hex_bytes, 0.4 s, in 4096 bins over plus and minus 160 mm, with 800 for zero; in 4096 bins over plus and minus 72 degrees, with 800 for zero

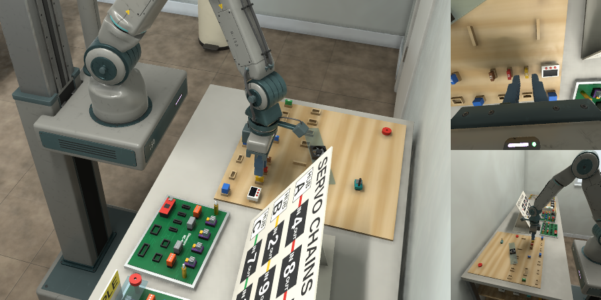R 87 924 962, 0 100 -1, -30 -1 -95, 21. Base. Camera 1835, 0 67 74, 100 0 0

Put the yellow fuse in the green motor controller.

80A806855800800800CF8800800800
